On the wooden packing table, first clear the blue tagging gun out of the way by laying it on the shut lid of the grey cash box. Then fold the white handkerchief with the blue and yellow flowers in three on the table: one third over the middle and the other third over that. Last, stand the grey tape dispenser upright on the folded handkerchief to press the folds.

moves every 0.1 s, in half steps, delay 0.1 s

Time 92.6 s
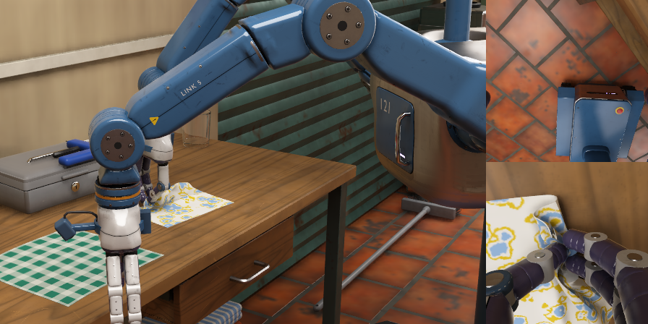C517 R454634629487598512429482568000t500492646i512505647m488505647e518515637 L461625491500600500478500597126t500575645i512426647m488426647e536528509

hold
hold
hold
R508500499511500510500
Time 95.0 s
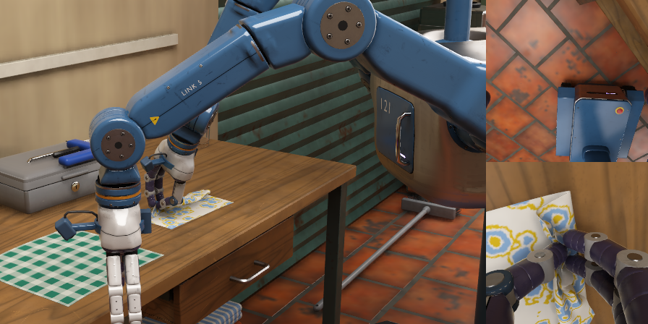C517 R459635622466588533437453561000t500492646i512505647m488505647e526513609 L461625491500600500478500597126t500575645i512426647m488426647e536528509

hold
hold
R499492507492494492500
R494482511484490483500
R489478516481488478500
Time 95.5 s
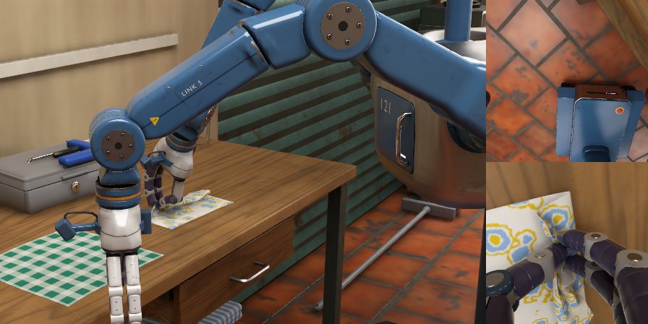C517 R459633622469591529433458561000t500492646i512505647m488505647e525512612 L461625491500600500478500597126t500575645i512426647m488426647e536528509

R486480517481486476500
R478488520481490476500
R467494525480494474500
R459504531481496476500
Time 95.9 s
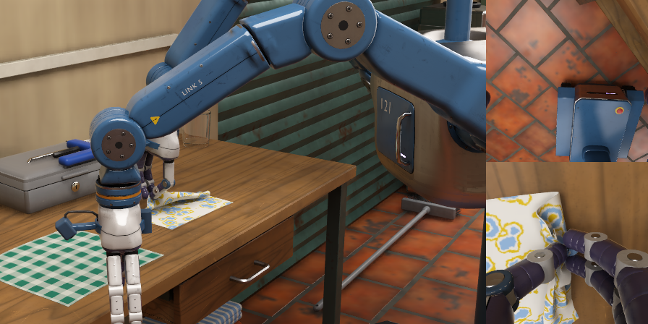C517 R455630625485598513423480561000t500492646i512505647m488505647e522511630 L461625491500600500478500597126t500575645i512426647m488426647e536528508

R456512535484498479500
R460520533489500485500
R466522526494500492500
R472520521
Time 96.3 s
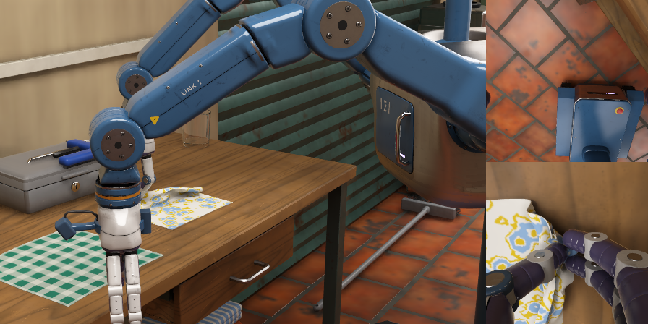C517 R445634631499600501421499561000t500492646i512505647m488505647e514522641 L461625491500600500478500597126t500575645i512426647m488426647e536528508

R481518517500500500500
R493510510
hold
hold
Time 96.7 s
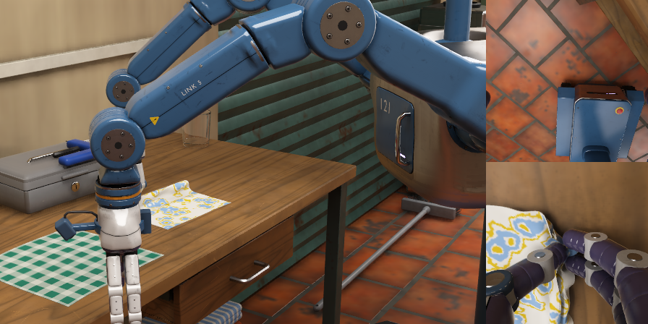C517 R441638634500600500421500561000t500492646i512505647m488505647e510528642 L461625491500600500478500597126t500575645i512426647m488426647e536528508

hold
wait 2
Rt500505497i500497497m500497497
Rt500497499i500505499m500505499
Rt500491500i500511500m500511500
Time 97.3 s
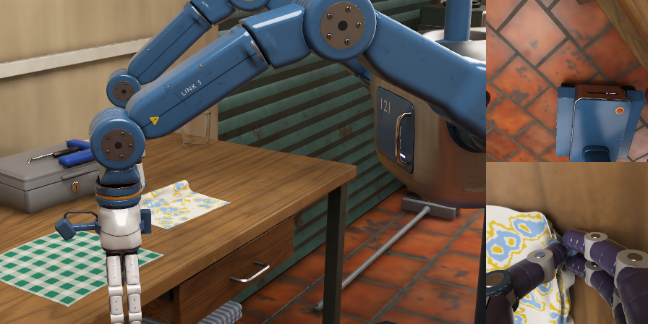C517 R441637634500600500421500561000t500492646i512505647m488505647e510528642 L461625491500600500478500597126t500575645i512426647m488426647e536528508

Rt500489500i500512500m500512500
Rt500493500i500508500m500508500
Rt500497500m500503500
hold
